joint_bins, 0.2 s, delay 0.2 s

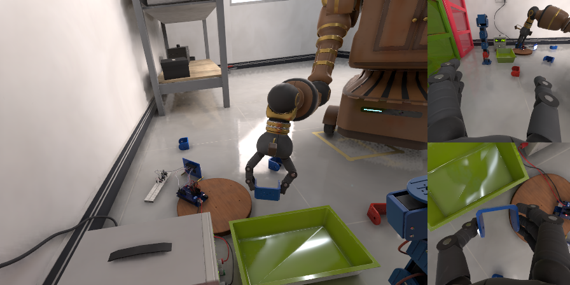R joints 25 -1 83 0 -87 68, 668 -229 121, 35 1 -94, 35 -93 12, 61, tips 0 -41 145, 23 37 147, 0 38 146, -23 38 147. L joints -51 64 108 13 43 110, 366 329 192, 71 -70 -7, -70 -71 -10, 126, tips 0 76 145, 23 -74 147, 0 -74 147, -23 -74 147. Torso joints 61. Camera 1078 -46 493, -66 -59 -46, -62 78 -10

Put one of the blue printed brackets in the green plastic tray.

148 115 90 111 146 151 93 128 128 128 128 128 128 128 128 128 128 128 128 128 128 128 128 128 128 255 128 128 128 128 128 128 128 128 128 128 128 128 128
